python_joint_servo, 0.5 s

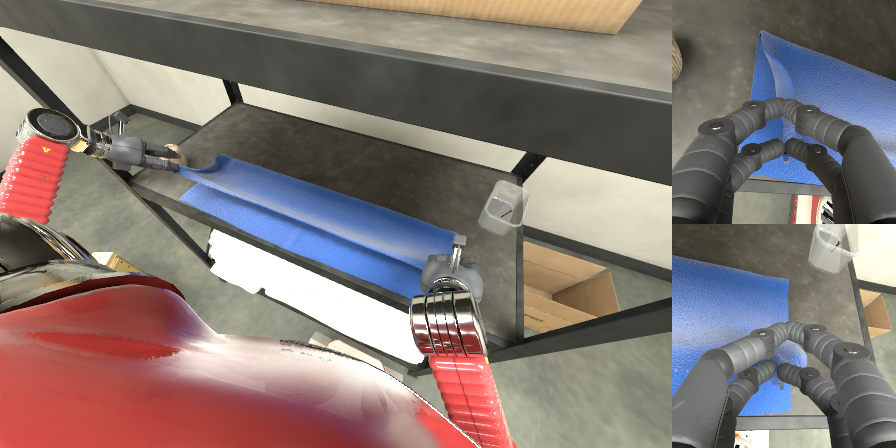R joints 1 8 -49 140 -38 -102 113, 378 -101 986, 75 -16 -64, 3 -96 27, 0, tips 18 -2 147, 18 6 149, -18 1 143, -18 -14 149. L joints -19 52 48 84 -96 76 -110, 383 688 987, 66 -19 -73, 10 -94 34, 0, tips 18 4 146, 18 -5 148, -18 -6 143, -18 8 145. Torso joints 522. Head 25 54. Camera 85 30 1436, 53 24 -81, 42 -91 0
right.servo_j([0.024, 0.147, -0.851, 2.440, -0.668, -1.787, 1.967])
right.gripper.move(0.000)
right.move_thumb(0.018, -0.002, 0.147)
right.move_index(0.018, 0.006, 0.149)
right.move_middle(-0.018, 0.001, 0.143)
right.move_ring(-0.018, -0.014, 0.149)
left.servo_j([-0.336, 0.905, 0.843, 1.470, -1.683, 1.331, -1.921])
left.gripper.move(0.000)
left.move_thumb(0.018, 0.004, 0.146)
left.move_index(0.018, -0.005, 0.148)
left.move_middle(-0.018, -0.006, 0.143)
left.move_ring(-0.018, 0.008, 0.145)
torso.move(0.522)
head.move(0.430, 0.949)

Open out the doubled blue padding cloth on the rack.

right.servo_j([-0.018, 0.223, -0.842, 2.428, -0.500, -1.816, 2.079])
right.move_thumb(0.018, 0.029, 0.124)
right.move_index(0.018, -0.041, 0.110)
right.move_middle(-0.018, -0.033, 0.116)
right.move_ring(-0.018, 0.034, 0.113)
left.servo_j([-0.406, 0.878, 0.816, 1.473, -1.743, 1.325, -1.996])
left.move_thumb(0.018, -0.028, 0.124)
left.move_index(0.018, 0.040, 0.110)
left.move_middle(-0.018, 0.027, 0.120)
left.move_ring(-0.018, -0.028, 0.118)
